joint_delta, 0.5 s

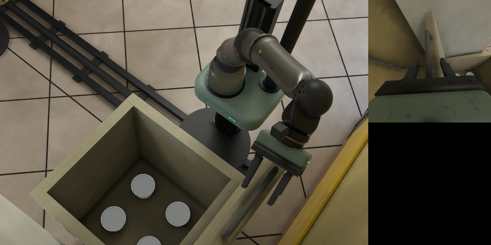R joints -33 26 28 36 -49 79 51, 556 373 1459, 79 10 -60, 0 -98 -17, 55. Torso joints 505. Camera 876 381 2284, -37 -25 -89, -62 78 4

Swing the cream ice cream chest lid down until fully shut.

R506495501507504497500455
